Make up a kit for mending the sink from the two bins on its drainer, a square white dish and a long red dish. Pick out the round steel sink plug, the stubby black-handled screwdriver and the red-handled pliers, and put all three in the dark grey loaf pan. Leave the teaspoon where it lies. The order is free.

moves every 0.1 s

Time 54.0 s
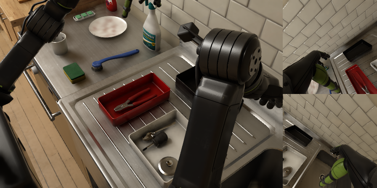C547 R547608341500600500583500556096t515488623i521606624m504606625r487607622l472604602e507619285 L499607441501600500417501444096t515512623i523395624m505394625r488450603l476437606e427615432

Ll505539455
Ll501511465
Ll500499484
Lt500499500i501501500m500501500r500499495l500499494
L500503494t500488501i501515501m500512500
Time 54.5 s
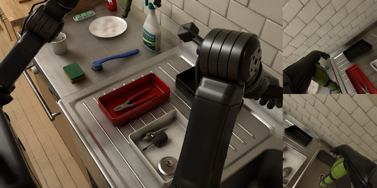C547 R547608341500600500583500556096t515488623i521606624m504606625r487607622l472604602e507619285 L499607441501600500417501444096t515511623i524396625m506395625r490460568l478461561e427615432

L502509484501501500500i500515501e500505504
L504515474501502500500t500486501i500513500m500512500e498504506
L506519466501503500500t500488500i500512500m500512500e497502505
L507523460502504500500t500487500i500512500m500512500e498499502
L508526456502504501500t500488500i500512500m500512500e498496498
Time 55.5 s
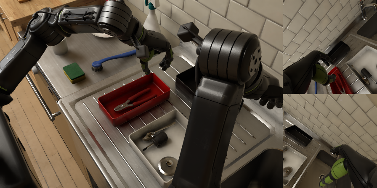C547 R547608341500600500583500556096t515488623i521606624m504606625r487607622l472604602e507619285 L509634400500600510410504457034t515478624i524429625m506428625r490460566l478461560e430615430

L508532457503506500500t501491498i499505499m500507498r500500498l501500498
L507532458503506500500t500498500i500501500m500501500r500500499l500500499
R498498501 L507533459503506500500t501489498i499506499m500505499r500500498l500499498
L508534460503505500500t499503501i500498501m500498501r500500501l500500501e517508478
L507536460503505500500i500498500e514502475
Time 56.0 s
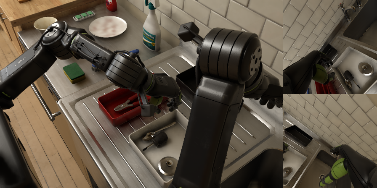C547 R547608341500600500583500556096t515488623i521606624m504606625r487607622l472604602e507618285 L514653377500599516406505467026t515473624i523432625m506432625r490460565l479461559e440621420

L506534464502505499500e513503477
L505531468502504499500
L505528473502503500500t500501500
L504526477501502500500
L503522482501502499500
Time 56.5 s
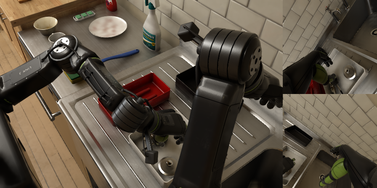C547 R547608341500600500583500556096t515488623i521606624m504606625r487607622l472604602e507618286 L518669362501598519404507473031t515477624i523430625m506430625r490460566l479461560e447625409

L501518485
L500510491500501500500
L499503496e504507496
L499500500
hold
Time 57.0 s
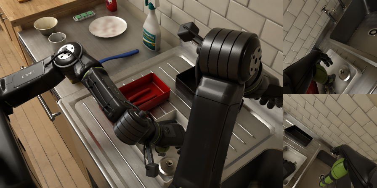C547 R547608341500600500583500556096t515488623i521606624m504606625r487607622l472604602e507618286 L519674358501598520404507474031t515477624i523430625m506430625r490460566l479461560e449629406

hold
hold
L498498501
L497497501
hold
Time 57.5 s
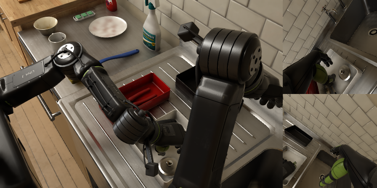C547 R547608341500600500583500556096t515488623i521606624m504606625r487607622l472604602e507618286 L518673359502598520404507474031t515477624i523430625m506430625r490460566l479461560e449628406

hold
hold
L499507499
L499515498
L498522498
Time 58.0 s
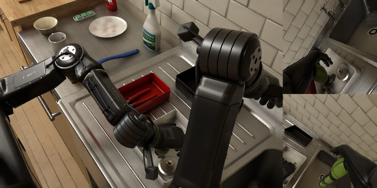C547 R547608341500600500583500556096t515488623i521606624m504606625r487607622l472604602e507618286 L518678358502598520404507474031t515477624i523430625m506430625r490460566l479461560e450630406

L498524499
L498523500
L498520500
L499516500e504516501
L499512500e504517501
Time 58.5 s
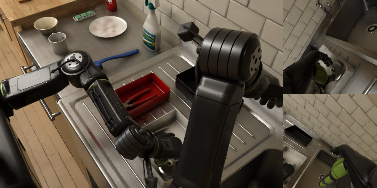C547 R547608341500600500583500556096t515488623i521606624m504606625r487607622l472604602e507618286 L518689358501598520404507474031t515477624i523430625m506430625r490460566l479461560e451637407

L498506500
hold
hold
hold
Lt500494500i500504500m500505500
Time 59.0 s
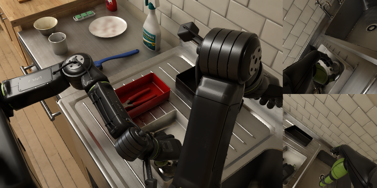C547 R547608341500600500583500556096t515488623i521606624m504606625r487607622l472604602e507618286 L518690358501598520404507474031t515477624i523430625m506430625r490460566l479461560e452640407

hold
Li500504500m500505500
Lt500495500i500504500m500505500
Lt500496500i500504500m500505500
Lt500496500i500504500m500505500
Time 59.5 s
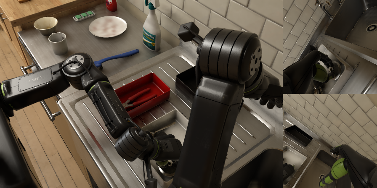C547 R547608341500600500583500556096t515488623i521606624m504606625r487607622l472604602e507618286 L518690358501598520404507474016t515469625i523437625m506438626r490460566l479461560e452640407

Li500504501m501500500
Lt500500499i500504500
Lt500498499i500501500m500502499
Lt501490497i500503498m499507497r500500499l500500499
Lt502483496i499505498m499509497r500500497l501500497
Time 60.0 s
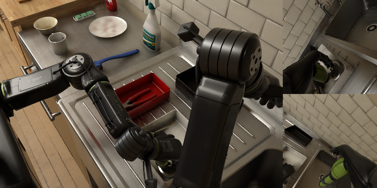C547 R547608341500600500583500556096t515488623i521606624m504606625r487607622l472604602e507618286 L518690358501598520404507474013t515468624i524439625m506439625r490460566l479461559e452640407

Lt501483495i499507498
Lm500508497r500500497l501499497
R498497500 L499497500t501486495i499508497m500509496r500500497l501500497
R498491500e500493500 L499491500r500500497e500493499
R498483500e500485500 L499482501r500500497l500500498e500485499
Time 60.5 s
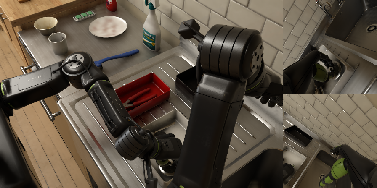C547 R547605341500600500583500556096t515488623i521606624m504606625r487607622l472604602e507617286 L518688358501598520404507474012t515467624i524440625m506439625r491460561l480461555e452638407

R498475501e499478501 L499475501e500479499
R498473501e499476502 L498473501i498506498m500508497r500499497l500500498e500478499
R498475501e500477501 L498475500e500478499
R498477500e501479499 L499478500l500499498e501479498
R499478500e501479499 L499478500r499499498e501479498
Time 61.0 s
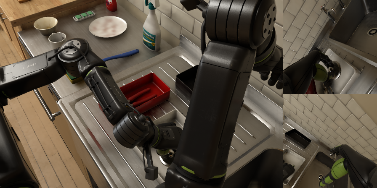C547 R547592341500600500583500556096t515488623i521606624m504606625r487607622l472604602e507605286 L518675358501598520404507474012t515467624i523440625m506439625r491459557l479460552e452626407

R499477500e500479500 L498476500e500478499
R498479501e501481500 L498479500e500480499
R497485501e503485496 L498485501r500498499l500499499e501483499
R498493500
hold
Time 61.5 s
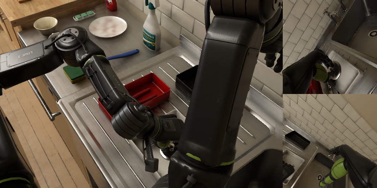C547 R547585341500600500583500556096t515488623i521606624m504606625r487607622l472604602e507596285 L518668358501598520404507474012t515467624i523440625m506439625r490457556l478459551e452617407

hold
hold
R497497501
L500498503
L504498514
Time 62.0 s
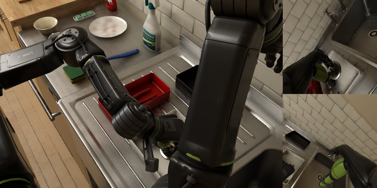C547 R547585341500600500583500556096t515488623i521606624m504606625r487607622l472604602e507596285 L519668359501598520404507474012t516467624i523440625m506439625r490457556l478459551e452617407

L508498526500501499500
L512498536
L514498543500502499500
L515498547500502499500
L516498549500502498500e489503525
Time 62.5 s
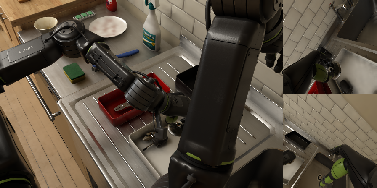C547 R547585341500600500583500556096t515488623i521606624m504606625r487607622l472604602e507596285 L526667380503598520403508477012t516467624i523440625m506439625r490457556l478459551e448619420

L517498549501502498500t500484495i499507498e489503522
L517498550501502498500t501483494m500509496e489503520
L516499550500503498500t501481494i499509497m499510496
L516498550500503498500t501479492m499511495
L517498549500502498500
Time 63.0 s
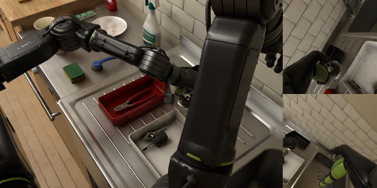C547 R547585341500600500583500556096t515488623i521606624m504606625r487607622l472604602e507596285 L536667407507598520402511482011t515466624i524440625m506439625r490457556l478459551e442622431

L517498549500502498500t501480493i498510497
L516498549500502498500
L515498548500502498500
L514498544500502498500e502505498
L513500539500502498500
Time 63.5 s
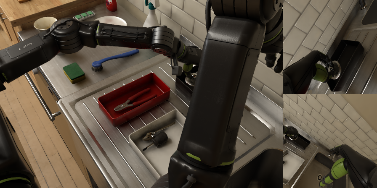C547 R547585341500600500583500556096t515488623i521606624m504606625r487607622l472604602e507596285 L545667433510597520402513485011t515466624i524440625m506439625r490457556l478459551e440626433

L511501533
L509505527
L506507520501501499500
L503509514
L500505507
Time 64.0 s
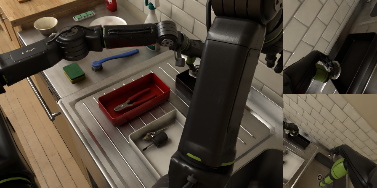C547 R547585341500600500583500556096t515488623i521606624m504606625r487607622l472604602e507596285 L550671445511597520402514487011t515466624i524440625m506439625r490457556l478459551e444630429

hold
hold
hold
hold
hold
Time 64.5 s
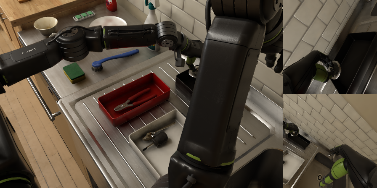C547 R547585341500600500583500556096t515488623i521606624m504606625r487607622l472604602e507596285 L550671445511597521402514487011t515466624i524440625m506439625r490457556l478459551e444630429

hold
L497508498
L497517497500501500500
L497525499
L497528502
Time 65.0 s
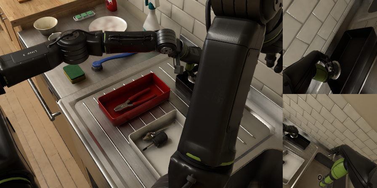C547 R547585341500600500583500556096t515488623i521606624m504606625r487607622l472604602e507596285 L549680444511597521402514488011t515466624i524440625m506439625r490457556l478459551e444634429

L495528503
L495523504i497510496
L495517503
L496512502
L497505501
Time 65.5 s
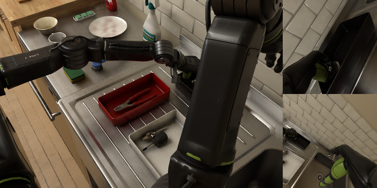C547 R547585341500600500583500556096t515488623i521606624m504606625r487607622l472604602e507596285 L548690446512597521402514488011t515465624i523440625m505439625r490457556l478459551e443640430

L498502500
hold
R498499501
Lt501486495i499509497m500508497
Lt500495499i500503499m500503499
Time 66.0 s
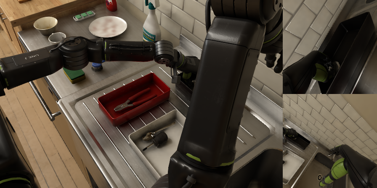C547 R547585341500600500583500556096t515488623i521606624m504606625r487607622l472604602e507596285 L548690446511597521402514488011t515466624i524439625m505439625r490457556l478459551e443641430

Lt500501500i500499500m500499500
L497501500t500503500i499497500m500497500
Lt500506500i499496500m500496500
Lt500510500i500494499m500494499r500502504l500500503
Lt500511501i500494500m501495499l500501503
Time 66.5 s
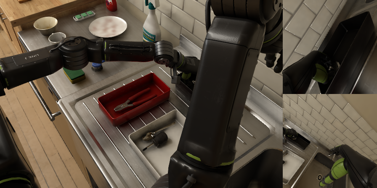C547 R547585341500600500583500556096t515488623i521606624m504606625r487607622l472604602e507596285 L548690446511597521402514488021t515469623i523433625m505432625r490458558l478459552e443641430

Lt500511501i500498500m501498500r500502507l501502506
L498498500t501510501r500500504l500501504
L498489500t501509501m500501500r500500504l500500503
L498478500t501508502l500500502e502487500
L498466500t500500501i501500500r500500502e501479501
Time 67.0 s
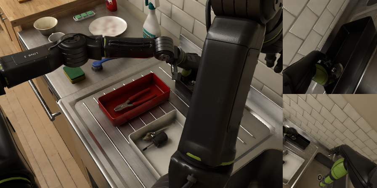C547 R547585341500600500583500556096t515488623i521606624m504606625r487607622l472604602e507596285 L548685446511597521402514488033t515480625i523432625m506432625r490459564l478460558e443638431

L497457500t500495500r500500502e500478501
L491451502498499501500l501500501
L484450505497497502500r500501501
L471456509497496502500
L460464513496496502500l500500501
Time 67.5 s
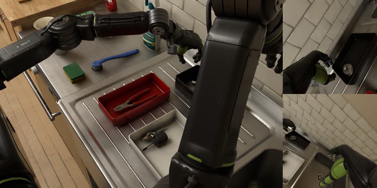C547 R547585341500600500583500556096t515488623i521606624m504606625r487607622l472604602e507596285 L539661448508598518402512483028t516475624i524432625m506432625r490460566l479460559e437626437

L452473516495495502500e462485535
L448481517495494502500e460487533
L446486517495494503500
L447487517495495503500
L447488517494495503500
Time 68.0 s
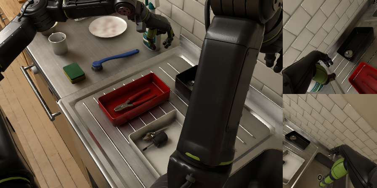C547 R547585341500600500583500556096t515488623i521606624m504606625r487607622l472604602e507596285 L512652457504599510404507472028t516475624i524432625m506432625r490460566l479461560e414620455

L447488517494494503500
L449489516495495502500
L453489515496496502500e460498512
L458490513496496502500e467496508
L464492511497497502500
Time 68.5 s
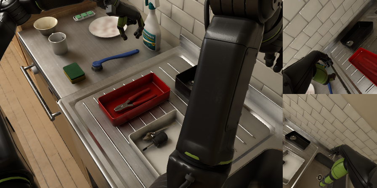C547 R547585341500600500583500556096t515488623i521606624m504606625r487607622l472604602e507596285 L487646464501600502407502464028t516475624i524432625m506432625r490460566l479461560e392619462

L470493509498498501500
L476494507
L486496504499499501500
hold
hold
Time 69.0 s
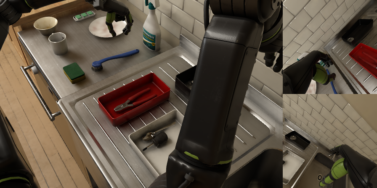C547 R547585341500600500583500556096t515488623i521606624m504606625r487607622l472604602e507596285 L479645467500600500407500462028t516475624i524432625m506432625r490460566l479461560e384619464

hold
L499499499
hold
L499499499
hold
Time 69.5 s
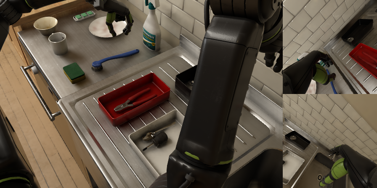C547 R547585341500600500583500556096t515488623i521606624m504606625r487607622l472604602e507596285 L479645467500600500407500462028t516475624i524432625m506432625r490460566l479461560e384619464

hold
hold
Ri501500500r500492501l500499501
Ri502500500m501500500r500462496l502480507
Rm502500500r502437471l505448498
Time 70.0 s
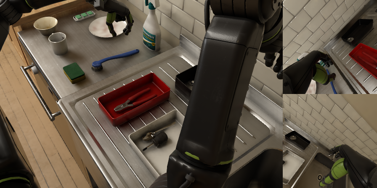C547 R547585341500600500583500556096t515488623i522605624m504606625r487581621l473592608e507596285 L479645467500600500407500462028t516475624i524432625m506432625r490460566l479461560e384619464

Rr502447450l507438471
Ri501500500r502474452l505459452
Rr501496473l502486462
Rl500500483
hold
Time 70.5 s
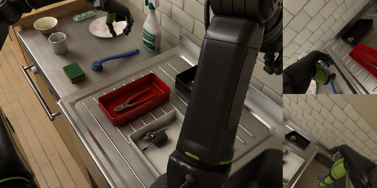C547 R547585341500600500583500556096t515488623i524605624m506606625r490540567l478538562e507596285 L479645467500600500407500462028t516475624i524432625m506432625r490460566l479461560e384619464

Rr500500499l500501498
R498500502501499500500r500500499
R497502507502499501500
R496504512503498503500l501500499
R495507517505497504500e503503504
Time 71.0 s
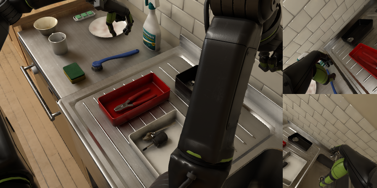C547 R546587345497600503582501558096t515488623i524605624m506606625r490540566l479539560e508597286 L479645467500600500407500462028t516475624i524432625m506432625r490460566l479461560e384619464

R494509522506497505500e503504503
R491510526507496507500e503505505
R488511530509495509500e504507507
R484513534511495512500e505509507
R480514537512496515500e506510508
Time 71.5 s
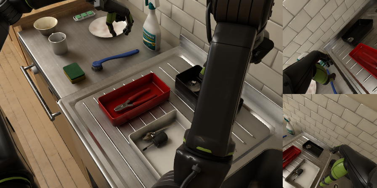C547 R539593362479596518576505564096t515488623i524605624m506606625r490540566l479539560e510600289 L479645467500600500407500462028t516475624i524432625m506432625r490460566l479461560e384619464

R477515540512496517500e506511509
R474514541513496520500e506512509
R470513541513496524500e506514509
R466511540513497528500e506515510
R464508539512498533500e506517511
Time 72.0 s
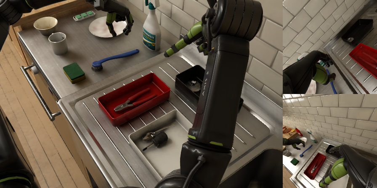C547 R521600385439571535566522572096t515488623i524605624m506606625r490540566l479539560e513607293 L479645467500600500407500462028t516475624i524432625m506432625r490460566l479461560e384619464

R463505536511499537500e506518510
R464501534510500540500e506520510
R467498532507501544500e505522510
R472495530504502548500e505522512
R479494527501502552500e504524510
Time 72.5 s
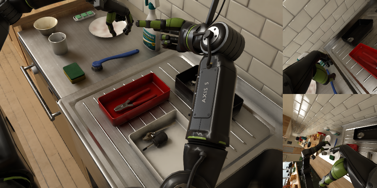C547 R503597404409501541535556575096t515488623i524605624m506606625r490540566l479539560e516617299 L479645467500600500407500462028t516475624i524432625m506432625r490460566l479461560e384619464

R487494526498503555500e504526511
R497496525495503558500e503526511
R505501525492503560500e502526510
R514509525488503562500e501529509
R520518526485502563500e500529509
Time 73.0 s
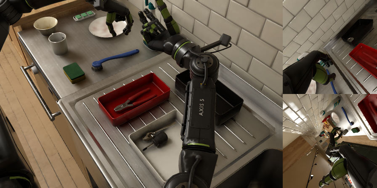C547 R507595419457427554463568563096t515488623i524605624m506606625r490540566l479539560e517631304 L479645467500600500407500462028t516475624i524432625m506432625r490460566l479461560e384619464

R525531527483501564500e499527510
R526543527481501565500e498527509
R524549527481502563500e497526510
R519547528482503558500e495523512
R513543528482505552500e495516517
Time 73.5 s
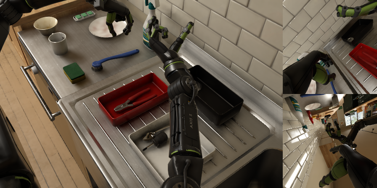C547 R522620436539452578414511550096t515488623i524605624m506606625r490540566l479539560e515644309 L479645467500600500407500462028t516475624i524432625m506432625r490460566l479461560e384619464

R504543526480505549500e494513517
R493551523478503547500
R484553519476502544500e494508518
R481551513474502540500e494506518
R484541506475503534500e496498515
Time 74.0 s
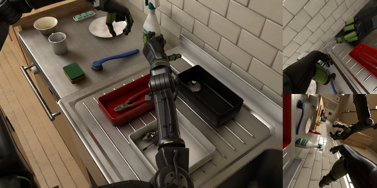C547 R517651447553530579427469561096t515488623i524605624m506606625r490540566l479539560e512650318 L479645467500600500407500462028t516475624i524432625m506432625r490460566l479461560e384619464

R490531500476504528500e497492514
R492525495476505524500e497491514
R489520492477504522500
R486518490478503521500
R483514488479502520500
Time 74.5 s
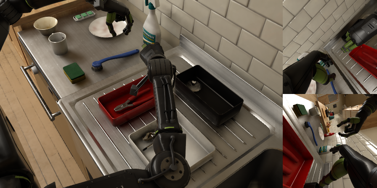C547 R510666443534579551445473579096t515488623i524605624m506606625r490540566l479539560e510646325 L479645467500600500407500462028t516475624i524432625m506432625r490460566l479461560e384619464

R481511485480501518500
R480507484482501516500
R480505484483501514500e496495511
R481502484484500512500e495498512
R483500485486499511500e496496509
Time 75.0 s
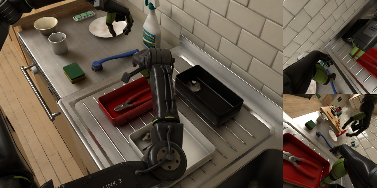C547 R499670433511597521452486586096t515488623i524605624m506606625r490540566l479539560e509643330 L479645467500600500407500462028t516475624i524432625m506432625r490460566l479461560e384619464

R484499486488499510500e497495507
R486499487489499508500
R488498488491499507500
R491497490493499505500
R493498493495499503500
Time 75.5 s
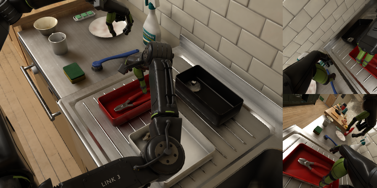C547 R492670427498600504451495587096t515488623i524605624m506606625r490540566l479539560e508640332 L479645467500600500407500462028t516475624i524432625m506432625r490460566l479461560e384619464

R495498495497500502500
R498498497498500501500
hold
hold
hold
